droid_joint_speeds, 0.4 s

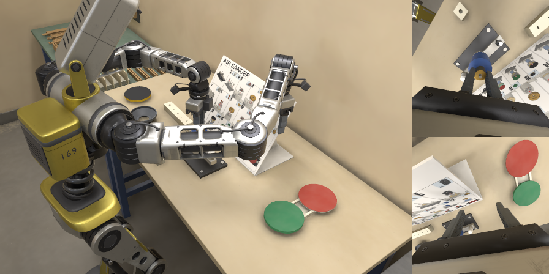R joints 93 49 -77 75 88 -106 46, 517 -331 221, 0 0 -100, -34 -94 0, 71. L joints 91 -4 -86 80 90 -94 -165, 394 -102 155, 0 0 -100, 94 35 0, 24. Torso joints 433. Base. Camera -330 -886 934, 55 57 -62, 72 -69 0

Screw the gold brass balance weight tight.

[0.00, 0.00, 0.00, 0.01, 0.00, 0.00, 0.00, 0.36, 0.00, 0.00, 0.00, 0.01, 0.00, 0.00, 0.02, 0.66, 0.000, 0.000, 0.000, 0.000]
